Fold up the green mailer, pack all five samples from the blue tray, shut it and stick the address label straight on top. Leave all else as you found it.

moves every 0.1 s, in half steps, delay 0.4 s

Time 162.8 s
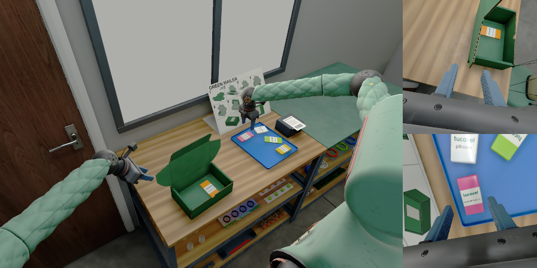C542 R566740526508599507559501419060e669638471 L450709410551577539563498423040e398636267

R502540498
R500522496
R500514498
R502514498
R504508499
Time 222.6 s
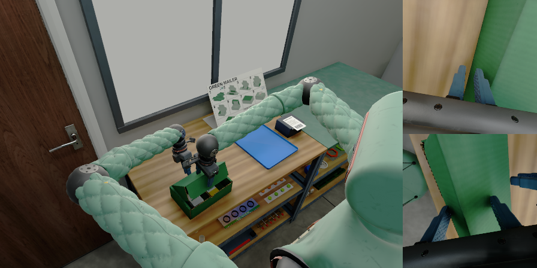C542 R505727421493599508438490578068e617648475 L485749445523593471559463428016e426651352

R512528483520500515500
R519522474505500505500
R526518467485500488500
R523518475471500476500
R514518486461500469500e494506499
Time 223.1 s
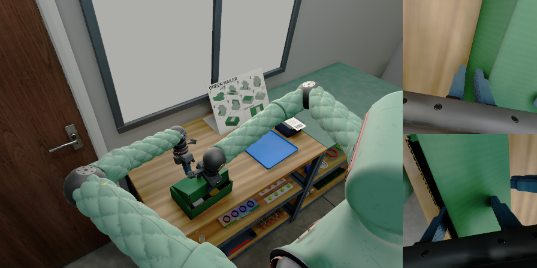C542 R506735420482596522439471574069e618653474 L487749443523593471559463428016e425651351

R507520493463500471500 Le509506511
R502522496472500478500
R502522496480500483500
R502518496
hold
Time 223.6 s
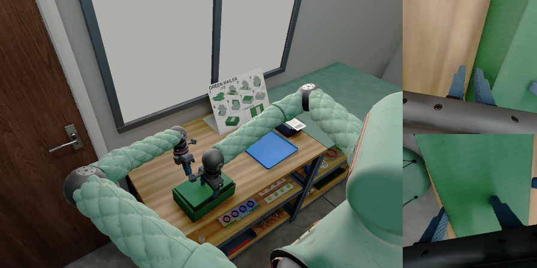C542 R510739415496600505437494577072e618656474 L487749442523593471559463428016e425651351

hold
hold
hold
R508470501498500498462 L487472508502494502520
R519438510 L474446515501486504500
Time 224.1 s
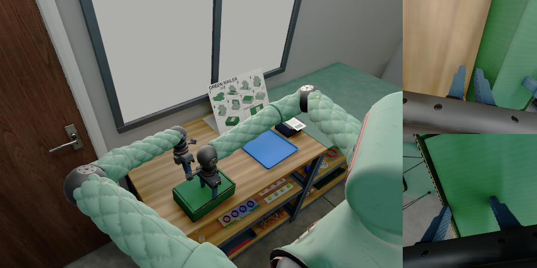C542 R511742415503600495436506577068e617657474 L487749443523593471559463428016e425651351

R548434536502502502500 L476434497501468508500e486464484
R578452556505500505500 L485438474502454514500
R596464568507500505500e623472503 L490438465504448517500
R602474573507500505500e631476496 L491442461502444516500
R602482573507500505500e632480488 L490452463502444514500
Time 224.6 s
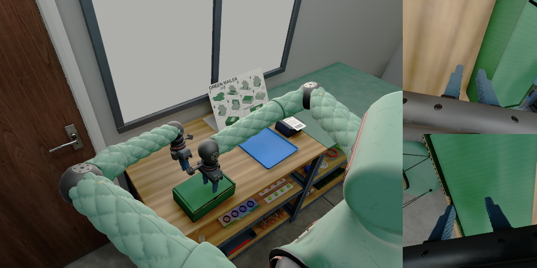C542 R513734417504600495437506577040e620654475 L483742445523594474566465433035e424647350

R604488573509500507500 L490460467503444512500
R600492569511500507500 L496468467501446510500e487468472
R600496569511500507500 L500474466501444510500e491468477
R600498573513502510500 L505482462503442510500e491474477
R594498572515502510500 L505492458503444508500e491486477
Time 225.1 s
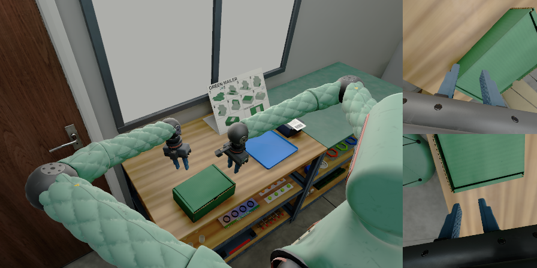C542 R540726437497600502437497577030e655646474 L480727435519597488594478475036e416632336

R594492574517502510500 L505498460503444506500e491488477
R592490572519502512500 L507502463503444506500e492492481
R592494572520502515500 L506504465503444506500e496492487
R594500572520502515500 L506504466503446506500e497492492
R593504566522502517500 L503500478502468502500e500500500
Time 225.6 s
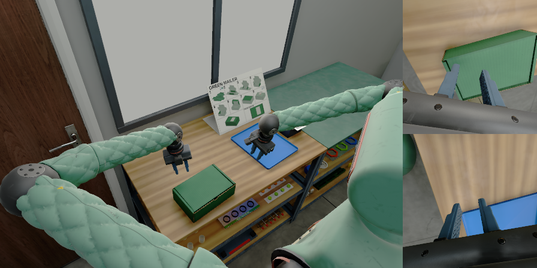C542 R568726458488598514438482577030e694644462 L482722425513599499595487528036e411622326

R595504566524502517500
R597504566526502517500
R597502566526502519500 L500500498500500500500
R596500568526504519500
R596498570526504519500
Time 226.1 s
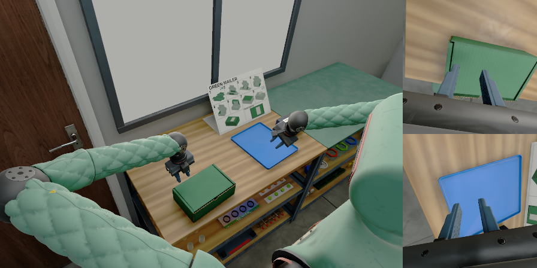C542 R594726478475591533444458572030e726643440 L483723418508599506577490563036e410619321

R590502567526502519500e538498440
R590506569526502519500e530504451 L498498498e503510510
R592508572526504519500e525506461 Le504504513
R588504567526504517500e516508468
R580506558522502515500
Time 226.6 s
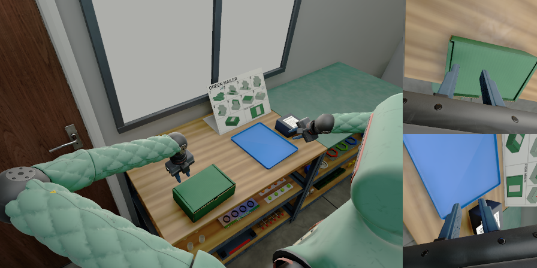C542 R621727497461575554456434560030e746641415 L483724418508599506577490564036e410619321

R570500553518502514500e506522485
R561500544517502512500e506524487
R537498525
R513496506504502502500
R500496498
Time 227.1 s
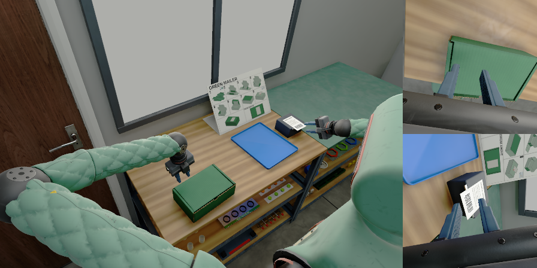C542 R644729516452554569469416544030e754643401 L483724418508599506577490563036e410619321

hold
hold
hold
R500494496
R499492494
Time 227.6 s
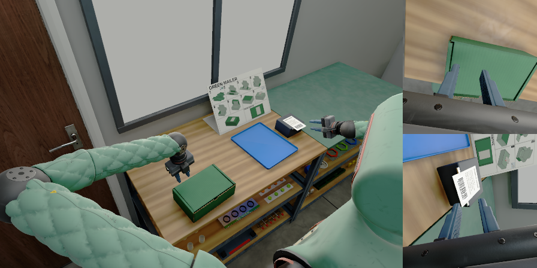C542 R651730521450547573474412539030e756647397 L483724418508599506577490563036e410619321

hold
hold
hold
R498502500504500502500
R496508501507500505500e493534509
R496510503509500505500e493540507
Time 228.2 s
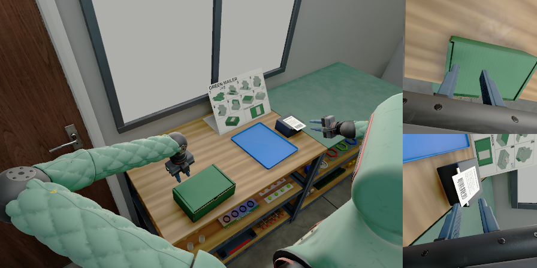C542 R651730521450547573473412539030e756646397 L483724418508599506577490563036e410619321

R494512501509500505500e494546503
R492512501509500507500e491546505
R492512501509500507500e491536509
R496512501507500505500e489510521
R498512502507502505500e483476544
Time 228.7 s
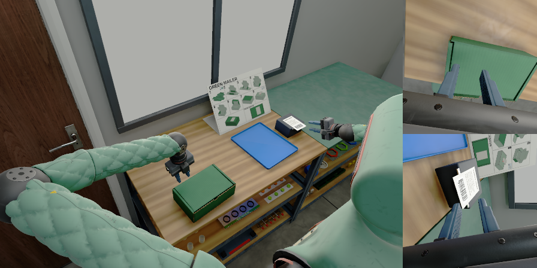C542 R650732522449542575476409534030e756652396 L483724418508599506577490563036e410619321

R487514506511500507500e469456573
R474522517515498510500e449448605
R468522528515498510500e435448617
R468514534511500507500
R478504528505500505500
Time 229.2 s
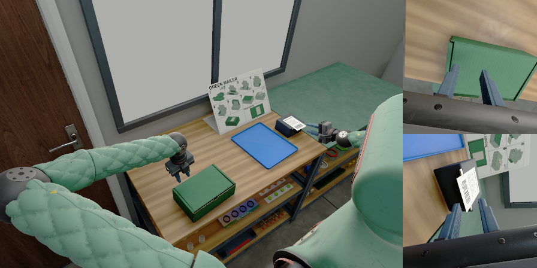C542 R649737523447532578482405527030e754657399 L483724418508599506577490563036e410619321

R491498511
R498494498
hold
hold
R500498498500500500470
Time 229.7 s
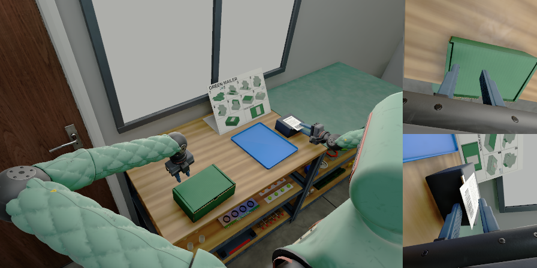C542 R642742531444521580488402518030e742647420 L483724419508600506577490563036e410619321

R500500498
R500500498
R500496496
R501492494
R501480490
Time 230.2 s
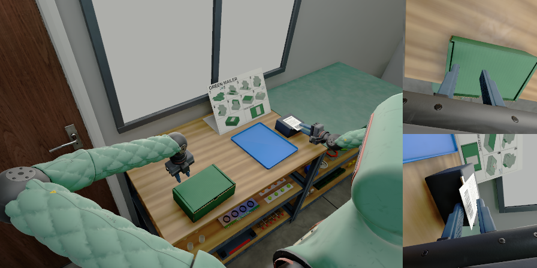C542 R642742531444521580489402518013e742646421 L483724418508599506577490563036e410619321

R505462489e514498484
R510450485e517492476 Le505504511
R512444481e519490474
R513442479e520488472
R508460487
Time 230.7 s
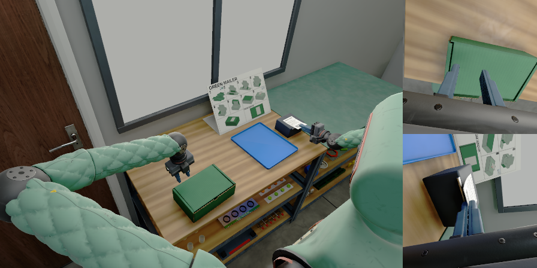C542 R642739530444521580489402517000e743647419 L483724419508600506577490563036e410619321

R500484496
hold
hold
hold
hold
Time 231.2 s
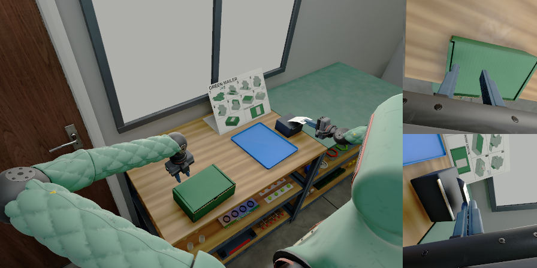C542 R645728527444521580488402518000e750645409 L483723418508599506577490563036e410619321

R501494494
R501494494
hold
hold
R456486468
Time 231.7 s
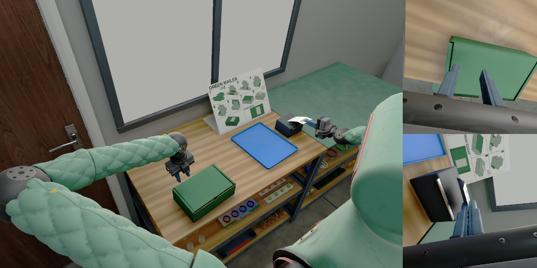C542 R645728527444521580488402518000e750645409 L483724418508599506577490563036e410619321

R413474441
R396472429500498500500
R392478424
R397480421500498500500
R400484415500496500500
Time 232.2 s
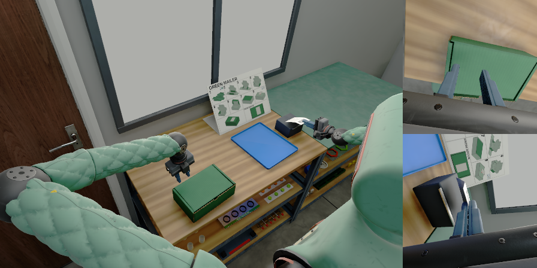C542 R638726522444521580489402518000e750645409 L483724418508600506577490563036e410619321

R404488416
R406492416500498500500
R402494415500498500500
R400496415500496500500e427512584
R403496420e417512587
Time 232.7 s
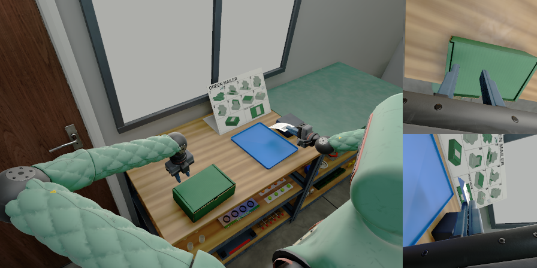C542 R610722501443521579488402518000e744644418 L483724418508599506577490563036e410619321

R405492422502498500500e407516587
R405494420e397520588
R403490420500496500500e387520585
R405494422e381524580
R403500420500498500500e366534578
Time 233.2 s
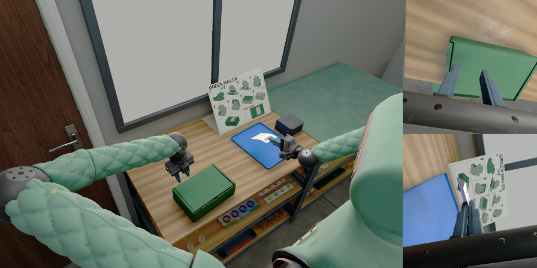C542 R583721479441521578487402517000e728647437 L483724418508599506577490563036e410619321

R401500417500498500500e356536573
R407498420500496500500e360536557
R407496418e355542547
R407498416e352546540
R411502421500498500500e356546527
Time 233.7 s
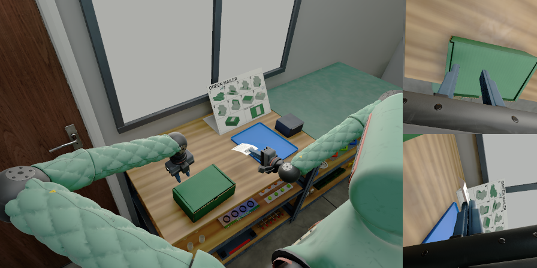C542 R557721458439521577487402517000e697654459 L483724418508600506577490563036e410618321

R414504427e361546515
R424508432e374544507
R430510433e385544500
R431514437e390544493
R435514442e399540488
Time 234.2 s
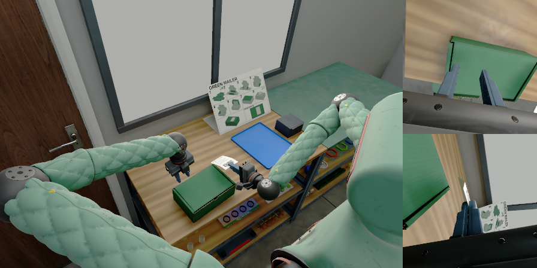C542 R531721436438522575486402517000e658666471 L483724418508599506577490563036e410618321

R460510463
hold
hold
hold
hold
